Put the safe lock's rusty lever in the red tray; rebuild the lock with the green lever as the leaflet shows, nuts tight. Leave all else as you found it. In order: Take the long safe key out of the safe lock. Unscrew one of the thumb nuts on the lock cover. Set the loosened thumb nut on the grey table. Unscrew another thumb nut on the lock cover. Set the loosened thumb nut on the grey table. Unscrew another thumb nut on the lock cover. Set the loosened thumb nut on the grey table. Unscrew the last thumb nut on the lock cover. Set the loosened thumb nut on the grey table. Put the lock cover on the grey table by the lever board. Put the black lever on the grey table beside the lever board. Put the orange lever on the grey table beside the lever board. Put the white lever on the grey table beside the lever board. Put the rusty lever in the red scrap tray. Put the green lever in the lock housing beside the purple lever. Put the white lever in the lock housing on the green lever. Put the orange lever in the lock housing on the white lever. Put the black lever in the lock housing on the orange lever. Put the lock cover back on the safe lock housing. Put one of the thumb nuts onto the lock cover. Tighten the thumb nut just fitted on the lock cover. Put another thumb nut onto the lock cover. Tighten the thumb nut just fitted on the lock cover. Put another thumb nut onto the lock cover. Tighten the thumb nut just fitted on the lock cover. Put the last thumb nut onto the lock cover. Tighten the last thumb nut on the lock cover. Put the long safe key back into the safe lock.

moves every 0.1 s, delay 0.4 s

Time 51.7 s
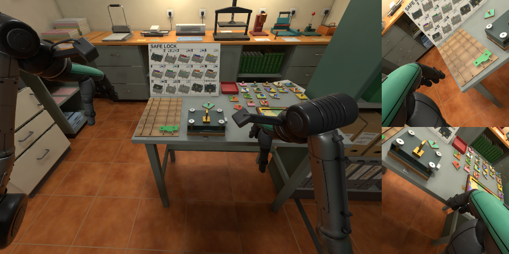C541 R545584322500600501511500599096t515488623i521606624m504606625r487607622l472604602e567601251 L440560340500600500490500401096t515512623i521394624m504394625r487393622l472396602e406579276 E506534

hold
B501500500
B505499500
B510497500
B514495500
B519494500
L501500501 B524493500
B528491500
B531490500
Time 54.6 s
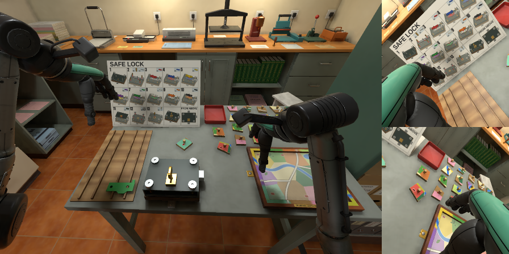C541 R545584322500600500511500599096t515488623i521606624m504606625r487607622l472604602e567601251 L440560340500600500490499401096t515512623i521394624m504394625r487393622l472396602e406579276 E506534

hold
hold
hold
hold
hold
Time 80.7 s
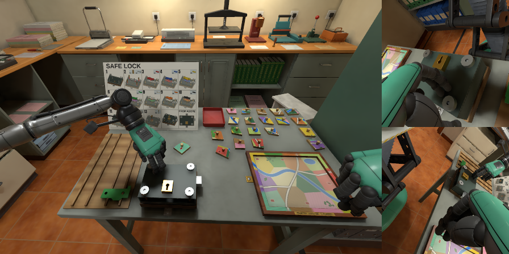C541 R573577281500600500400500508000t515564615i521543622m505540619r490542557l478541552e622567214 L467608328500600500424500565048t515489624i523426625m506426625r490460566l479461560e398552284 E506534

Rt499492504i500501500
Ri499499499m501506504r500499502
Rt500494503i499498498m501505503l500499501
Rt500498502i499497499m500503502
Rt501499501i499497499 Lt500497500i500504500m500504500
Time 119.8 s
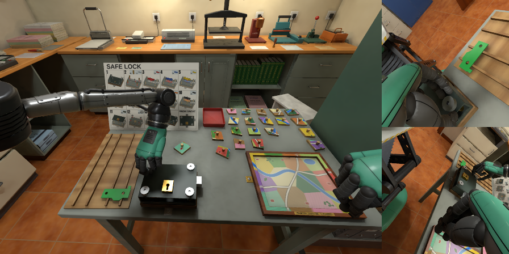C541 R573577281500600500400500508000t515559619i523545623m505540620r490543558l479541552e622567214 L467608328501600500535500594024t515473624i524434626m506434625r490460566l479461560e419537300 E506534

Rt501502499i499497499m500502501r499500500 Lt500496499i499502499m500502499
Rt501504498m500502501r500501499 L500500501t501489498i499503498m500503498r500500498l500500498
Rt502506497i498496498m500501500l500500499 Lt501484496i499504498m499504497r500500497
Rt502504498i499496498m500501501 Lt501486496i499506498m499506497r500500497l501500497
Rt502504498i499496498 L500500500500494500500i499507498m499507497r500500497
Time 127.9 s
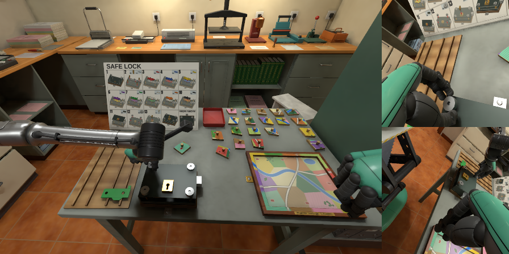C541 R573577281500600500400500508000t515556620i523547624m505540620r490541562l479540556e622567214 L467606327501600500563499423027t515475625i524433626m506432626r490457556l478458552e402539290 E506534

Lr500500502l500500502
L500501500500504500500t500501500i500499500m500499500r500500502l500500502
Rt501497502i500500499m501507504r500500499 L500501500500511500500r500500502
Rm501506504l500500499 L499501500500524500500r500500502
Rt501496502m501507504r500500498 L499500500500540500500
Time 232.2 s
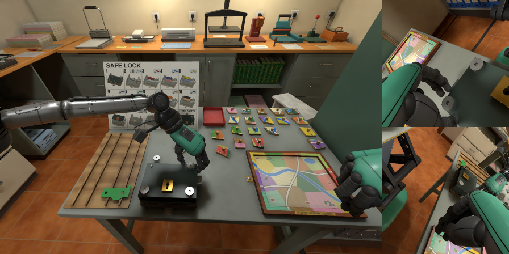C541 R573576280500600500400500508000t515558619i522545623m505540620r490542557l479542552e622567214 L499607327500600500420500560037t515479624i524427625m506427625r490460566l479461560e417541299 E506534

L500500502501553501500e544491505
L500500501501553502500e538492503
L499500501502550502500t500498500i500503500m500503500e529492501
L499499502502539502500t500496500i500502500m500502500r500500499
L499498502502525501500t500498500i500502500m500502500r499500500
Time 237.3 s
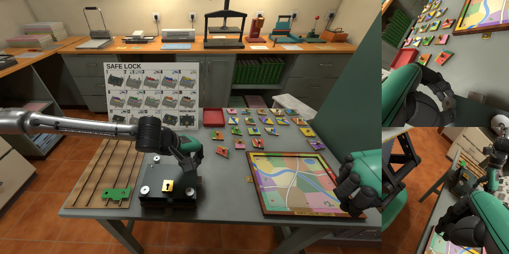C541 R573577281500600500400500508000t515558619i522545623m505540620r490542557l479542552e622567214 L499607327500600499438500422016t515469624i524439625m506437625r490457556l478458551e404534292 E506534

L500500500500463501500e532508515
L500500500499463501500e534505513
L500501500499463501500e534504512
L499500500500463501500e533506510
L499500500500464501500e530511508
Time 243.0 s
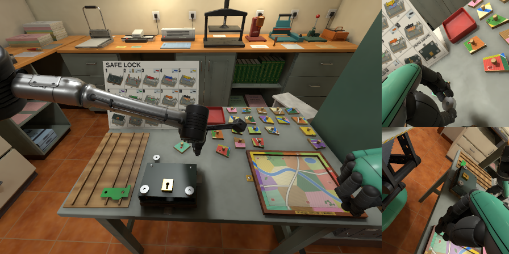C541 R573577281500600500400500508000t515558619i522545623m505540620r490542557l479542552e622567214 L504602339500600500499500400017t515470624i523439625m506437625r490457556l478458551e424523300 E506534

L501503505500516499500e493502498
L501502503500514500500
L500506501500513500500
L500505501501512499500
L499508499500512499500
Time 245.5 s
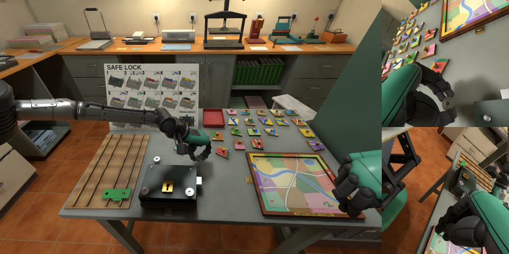C541 R573577281500600500400500508000t515558619i522545623m505540620r490542557l479542552e622567214 L506619344500600500406500465017t515470624i524439625m506437625r490457556l478458551e417536299 E506534

L500507500
L500504500
hold
hold
hold
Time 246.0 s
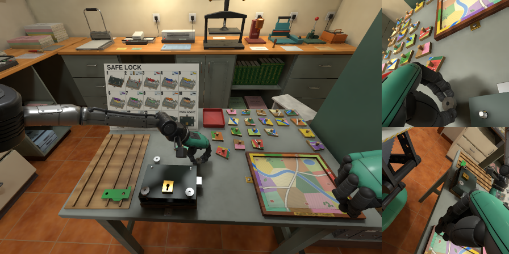C541 R573577281500600500400500508000t515558619i522545623m505540620r490542557l479542552e622567214 L506623344500600500406500466017t515470624i524439625m506437625r490457556l478458551e418538299 E506534

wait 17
Lt502489497i499505499
hold
hold
hold
hold
hold
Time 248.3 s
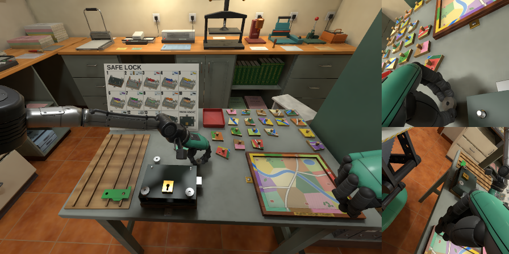C541 R573577281500600500400500508000t515558619i522545623m505540620r490542557l479542552e622567214 L506623344500600500406500466017t515470624i524439625m506437625r490457556l478458551e418538299 E506534

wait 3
Lt500492498i499504499m500505499
Lt500497499i500501499m500502499
Lt500501500i500499500m500499500
Lt500501500i500499500
Lt500502500i500498500m500498500
Lt500502500i500497500m500497500
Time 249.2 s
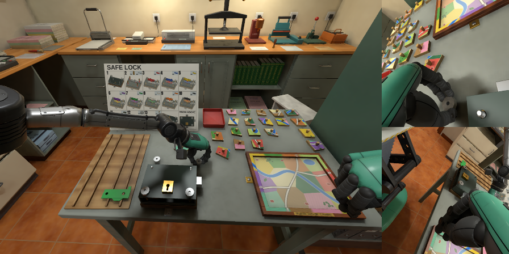C541 R573577281500600500400500508000t515558619i522545623m505540620r490542557l479542552e622567214 L506623344500600500406500466017t516470624i524439625m506437626r490457556l478458551e418538299 E506534

Lt500505500i500493500m500494500r500501501l500501501
Lt500505500i500492500m500494500r500501504l500502504
Ll500501503
Lr500501507l501501505
Ll501501504
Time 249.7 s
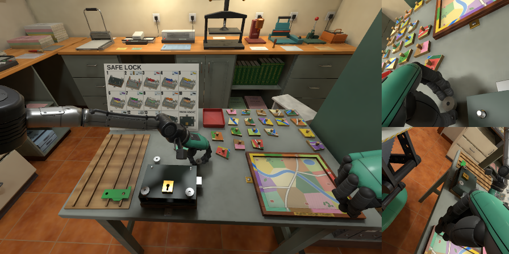C541 R573577281500600500400500508000t515558619i522545623m505540620r490542557l479542552e622567214 L506623344500600500406500466025t515474624i524434625m506433626r490458556l478459551e418538299 E506534

Lr500501505l501501504
Lr500500502l500500502
hold
Ll500500501
hold
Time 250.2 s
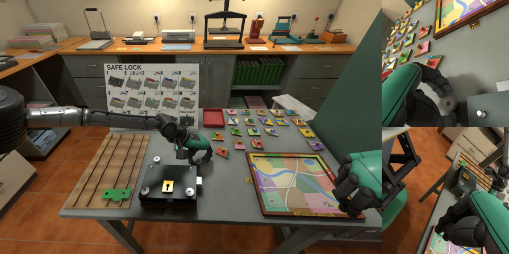C541 R573577281500600500400500508000t515558619i522545623m505540620r490542557l479542552e622567214 L506623344500600500406500466034t515477624i524428625m506429626r490460565l479461558e418538299 E506534

L500495500500502500500
L500488499500504500500e497495500
L500482499500506500500e496495499
L500481499500508500500e495498499
L500482500500510500500e497502499
L499489500500513500500e500507500
L500489502500515500500
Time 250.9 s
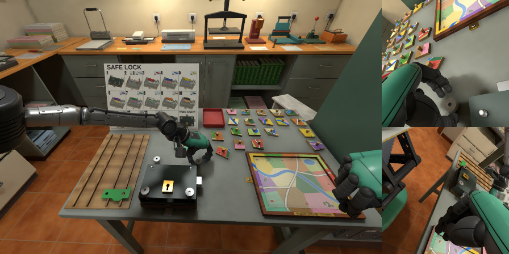C541 R573577281500600500400500508000t515558619i522545623m505540620r490542557l479542552e622567214 L506619344500600500405500469034t515477624i524428625m506429626r490459566l479461560e417536299 E506534

L500492500499517500500
L500491500500519500500
L500489500500519500500
L501489500500519500500
L501490500500519500500
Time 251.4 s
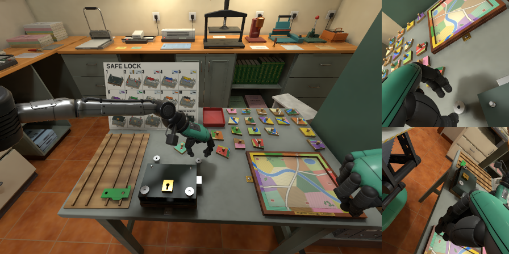C541 R573577281500600500400500508000t515558619i522545623m505540620r490542557l479542552e622567214 L506612344500600500400500491034t515477624i524428625m506429626r490459566l479461560e417539299 E506534

L500491500500519500500e515500505
L500490500500519500500
L500489500500519500500
L500490500499518500500
L500491499500518501500
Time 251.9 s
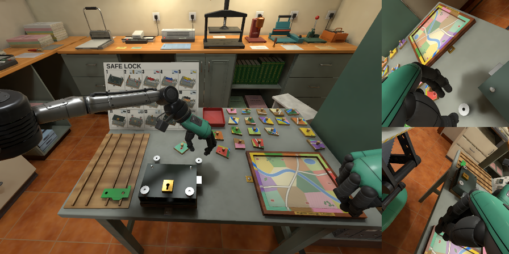C541 R573577281500600500400500508000t515558619i522545623m505540620r490542557l479542552e622567214 L506607344500600501404500526034t515477624i524428625m506429626r490459566l479461560e423542301 E506534

L499494495500519501500
L498495490500519500500
L497497486500519500500e507497502
L496499485500519501500e505496502
L496499485500519501500e505498501
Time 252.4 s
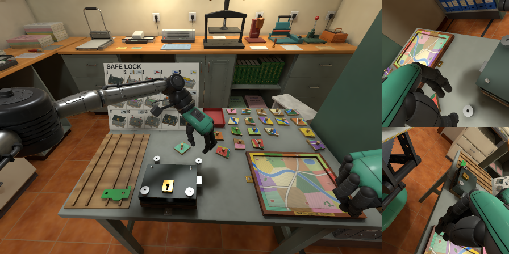C541 R573577281500600500400500508000t515558619i522545623m505540620r490542557l479542552e622567214 L507602344500600501418500558034t515477624i524428625m506429626r490459566l479461560e431542303 E506534

L497500484499519500500e505500501
L498499484499519500500e506498500
L497500484500518501500
L496499485500518500500
L496500485500519500500
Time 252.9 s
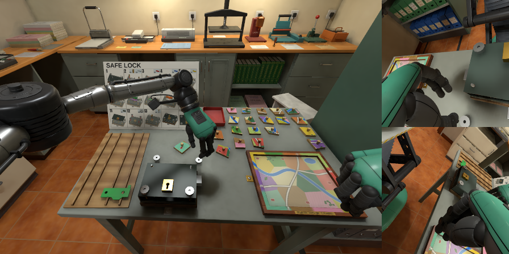C541 R573576281500600500400500508000t515558619i522545623m505540620r490542557l479542552e622567214 L505601336500600501443500582034t515477624i524428625m506429626r490459566l479461560e434540303 E506534

L497500484500519500500
L497499484500519501500
L497498484499519501500e505496501
L497498484499519500500e504495501
L496499485500518500500e503496500
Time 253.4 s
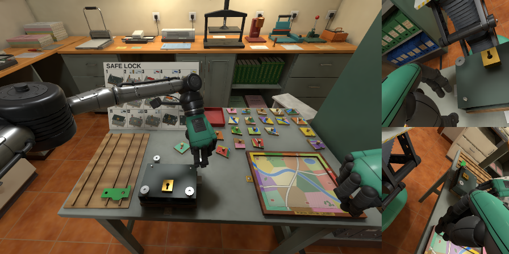C541 R573576281500600500400500508000t515558619i522545623m505540620r490542557l479542552e622567214 L503601328501600501474499597034t515477624i524428625m506429626r490459566l479461560e435540304 E506534

L497499485500518500500
L497499484500519500500
L497500484500519501500
L497499485500519501500
L497500485500519500500
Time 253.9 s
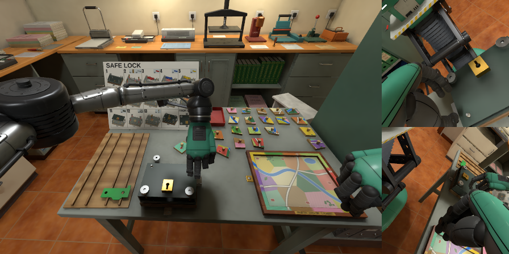C541 R573577281500600500400500508000t515558619i522545623m505540620r490542557l479542552e622567214 L502600320501600501509499600034t515477624i524428625m506429626r490459566l479461560e437539304 E506534

L496499484500519500500e502495501
L496499485500517500500e503491501
L497499486499516500500e505487501
L498499490499513500500e505487500
L499501494500510501500
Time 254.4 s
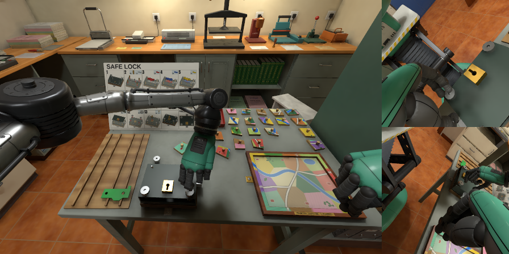C541 R573577281500600500400500508000t515558619i522545623m505540620r490542557l479542552e622567214 L500601311501600501543499590034t515477624i524428625m506429626r490459566l479461560e438538304 E506534

L500501497500507500500
L500503498500505500500
L500503499500505500500
L500504499500505500500
L499504499500505500500
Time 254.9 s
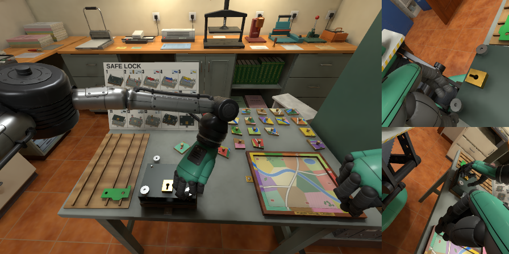C541 R573577281500600500400500508000t515558619i522545623m505540620r490542557l479542552e622567214 L499600306500600500564500577034t515477624i524428625m506429626r490459566l479461560e440534305 E506534

L499504500500505500500
L499504500500505500500
L500504500500505500500
L500504500500505500500
L500504500500505500500
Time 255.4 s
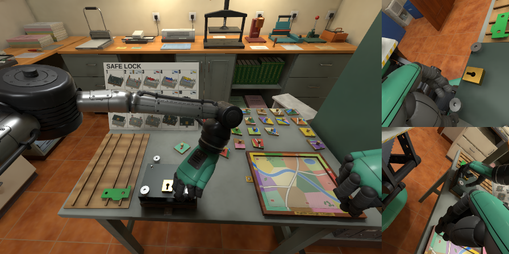C541 R573577281500600500400500508000t515558619i522545623m505540620r490542557l479542552e622567214 L499602305501600500570500571034t515477624i524428625m506429626r490459566l479461560e441534305 E506534

hold
L500501499
L500500499500501500500
hold
hold
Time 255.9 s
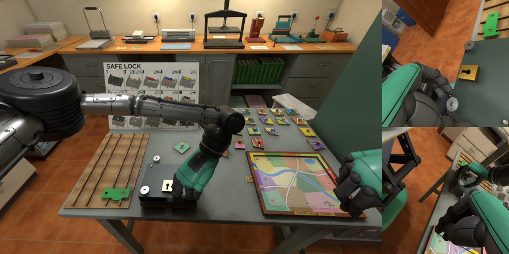C541 R573577281500600500400500508000t515558619i522545623m505540620r490542557l479542552e622567214 L499605305501600500576500564034t515477624i524428625m506429626r490459566l479461560e442535305 E506534

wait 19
L499502500i500501500
L499505500t500499500m500501500
L499507500
L499506500
hold
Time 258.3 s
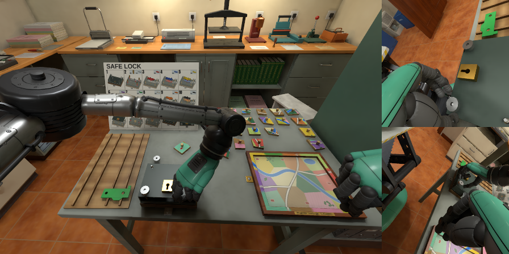C541 R573577281500600500400500508000t515558619i522545623m505540620r490542557l479542552e622567214 L499605305501600500577500564034t515477624i524428625m506429626r490459566l479461560e442535305 E506534

L500501500
Lt500498500i500503500m500503500
Lt500495500i500505500m500506500
Li500505500
Lt500496500i500505500m500506500
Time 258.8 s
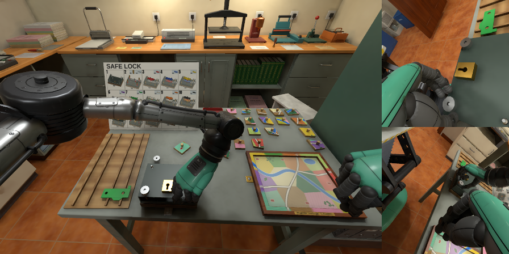C541 R573577281500600500400500508000t515558619i522545623m505540620r490542557l479542552e622567214 L498607305501600500577500564032t515477624i524429625m506430626r490459566l479461560e442537305 E506534

Lt500501500i500505500m500506500
Li500505500m500506500
Li500505500m500501500
Lt500498500i499501500m500502499
Lt500493499i499503499m500504498r500500499l500500499
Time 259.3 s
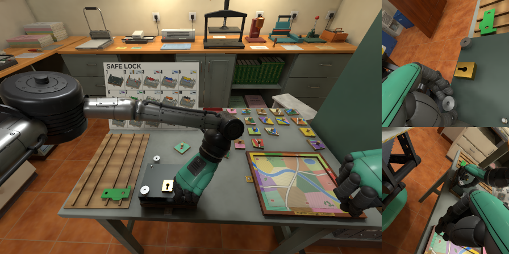C541 R573577281500600500400500508000t515558619i522545623m505540620r490542557l479542552e622567214 L498608305501600500577500564022t515473624i524435625m506436626r490459566l479461560e443537305 E506534

Lt500489497i499504498m500506497r500500497l500500497
Lt500491498l501500497
Lt501491498i499506498m500507498r500500497
Lr500500497l501499497
hold
Lr500500497l500500498
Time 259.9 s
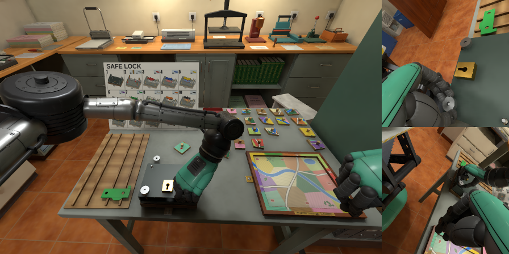C541 R573577281500600500400500508000t515558619i522545623m505540620r490542557l479542552e622567214 L498608305501600500577500564018t515472624i524439625m506439625r490460563l479461557e442537305 E506534

Li499505499r500500497l500500498
L500499501500498500500
L501499501500495500500t501489497i499506498r500499498l500499498
L501500501500491500500m499507497e499498500
L501500500500487500500t501488497i499507498m499508496r499499498
L501500500500485500500t502487497m500509496r499499499l500499499
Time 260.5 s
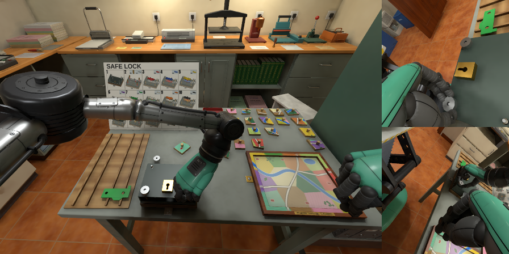C541 R573577281500600500400500508000t515558619i522545623m505540620r490542557l479542552e622567214 L498608305501600500577500564018t515472624i524439626m506440626r490460558l479460553e442537305 E506534

L500500500500484500500
L500500501500483500500r500498499l500499499
L500500501500482500500
L500500501500477500500e486501499
L500500501500470499500e480500497
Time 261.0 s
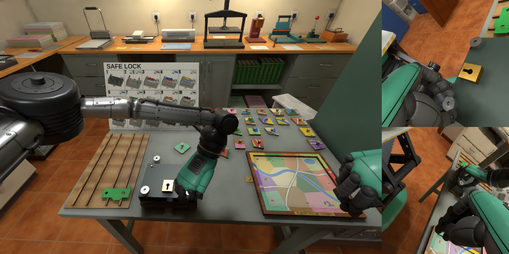C541 R573577281500600500400500508000t515558619i522545623m505540620r490542557l479542552e622567214 L498608305500600500560500580017t515471624i524439626m507440626r490458557l479459551e440537305 E506534

L500500501500465500500e475502496
L500500501500463500500e472502494
L500500501500462500500e470502493
L500500501500462500500e468500490
L499500500500463499500e468500489
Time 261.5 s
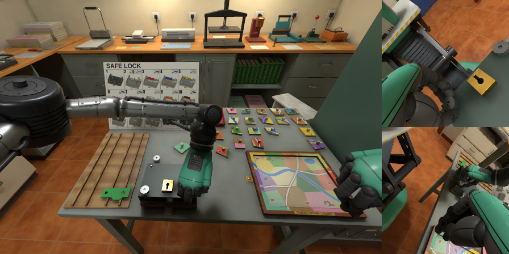C541 R573577281500600500400500508000t515558619i522545623m505540620r490542557l479542552e622567214 L499608305500600500518500598017t515471624i524439626m507439626r490457556l478458551e432538303 E506534

L499500500501463499500e468499487
L499501500500463500500e468498486
L500500500500462500500e470496485
L499501500500462500500e471495484
L499500500500463499500e473493484
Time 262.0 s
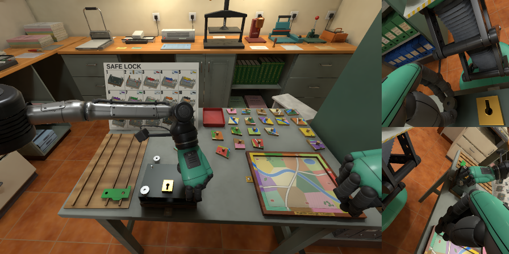C541 R573577281500600500400500508000t515558619i522545623m505540620r490542557l479542552e622567214 L499608306500600501452499588017t515471624i524439626m507440626r490457556l478458551e416539299 E506534

L499501500500463499500e476491484
L499501500500463500500e481488486
L499501500500463500500e486484488
L499501499500464500500e489485490
L499501499500464500500e488498490
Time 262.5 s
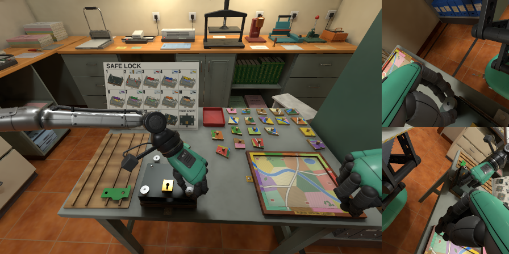C541 R573576281500600500400500508000t515558619i522545623m505540620r490542557l479542552e622567214 L498607306500600500408500538017t515471624i524439626m507440626r490457556l478458551e402535291 E506534

L499501498500464500500e488514491
L499501499500463500500e491521493
L499501499500463500500e498519498
L499500499501463500500t504487497m499509496e505515504
L500501498501462500500e511515510
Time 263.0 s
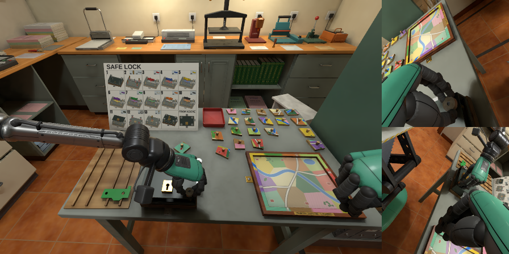C541 R573577281500600500400500508000t515558619i522545623m505540620r490542557l479542552e622567214 L498608306499600500403499474017t515471624i524440626m507440626r490457556l478458551e396533286 E506534

L500501498500462500500
L500500498500463500500
L500500498500463500500
L500501498500463501500e534512521
L501501498500463501500e539507521
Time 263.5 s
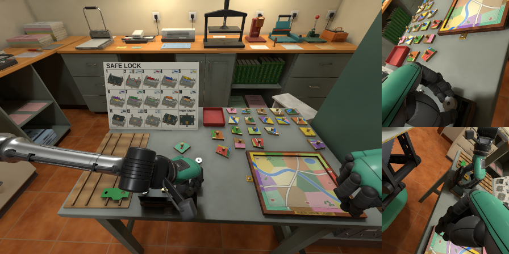C541 R573576281500600500400500508000t515558619i522545623m505540620r490542557l479542552e622567214 L498607306500600499441500419017t516471624i524439626m506440625r490457556l478458551e399541288 E506534

L501500498500463501500e540508519
L501500498500463501500e539511515
L501501498500463501500e539505514
L501501499500463501500t501487496m499507497e539493513
L501501499500463501500e537486511
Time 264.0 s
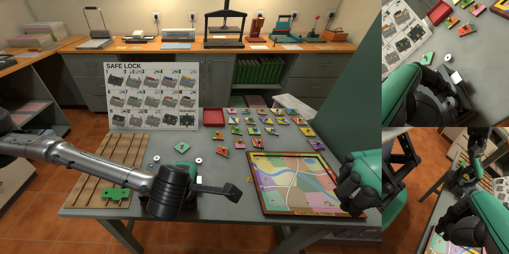C541 R573577281500600500400500508000t515558619i522545623m505540620r490542557l479542552e622567214 L498607306501600500504500400017t516471625i524439626m506440625r490457556l478458551e415547297 E506534

L501501499499466501500e532485508
L501501499499472501500e524488505
L501501499500482500500e515493503
L501500499500492500500e507497502
Le503499501
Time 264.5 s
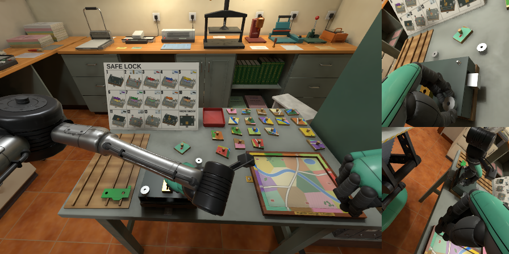C541 R573577281500600500400500508000t515558619i522545623m505540620r490542557l479542552e622567214 L498608305501600500564500423016t515471624i524439626m505440625r490457556l478458551e433544303 E506534

hold
hold
hold
hold
hold
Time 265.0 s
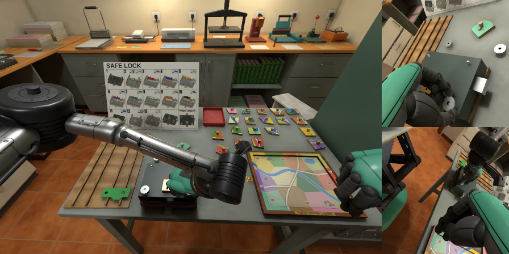C541 R573576281500600500400500508000t515558619i522545623m505540620r490542557l479542552e622567214 L498607305500600500576500435016t515471624i524439626m505440625r490457556l478458551e437541304 E506534

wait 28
Lt501492498i499505498m500504498
Lt500499500i500501500m500501500
Lt500501500i500499500m500499500
Lt500502500i500499500m500499500
Lt500502500i500498500m500498500
Lt500503500i500498500m500498500
Lt500507500i500491500m500491500r500502502l500501502
Lt500505500i499492499m500490499r500501504l500501503
Lt500502500m501494499r500502507l501502506
L499500500i499499500l500501504
L499500500500502500500r500500503l500500502
L500499500500509500500r500500502l500500502e498486500
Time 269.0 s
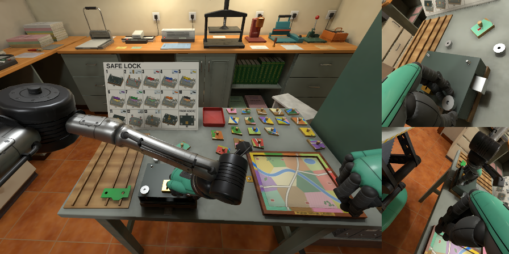C541 R573577281500600500400500508000t515558619i522545623m505540620r490542557l479542552e622567214 L498607305500600500576500435031t515477624i525431626m505432626r490458557l478459552e437541304 E506534

L500499500500520500500r500500502e494476500
L500499501500534500500r500501503e484474498
L500500500500544500500l500500501e472478495
L500499500500548500500l500500501e462485491
L499499499500549500500l500501502e456489486
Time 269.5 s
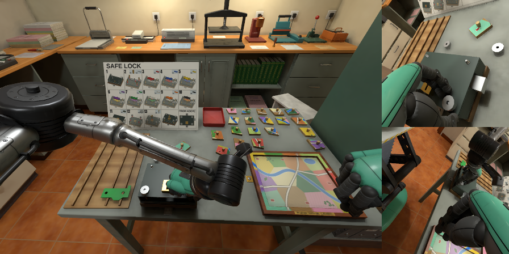C541 R573577281500600500400500508000t515558619i522545623m505540620r490542557l479542552e622567214 L498608305500600500570500428035t515478624i523429626m506428625r490459564l478460557e436536304 E506534

L499500499500549500500e453488482
L500499500500548499500e454487478
L500500500500548499500e456488476
L499500500500548499500
L499500500499549499500
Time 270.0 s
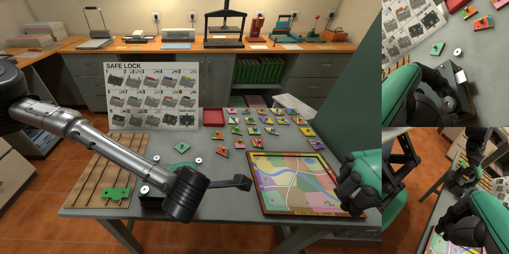C541 R573577281500600500400500508000t515558619i522545623m505540620r490542557l479542552e622567214 L498608305499600499496499400034t515478624i523429626m506428625r490460566l478461559e417528298 E506534

L500499500499544499500
L501498501500531499500
L501499501500520499500
L500500501499516499500
L500500500499516500500
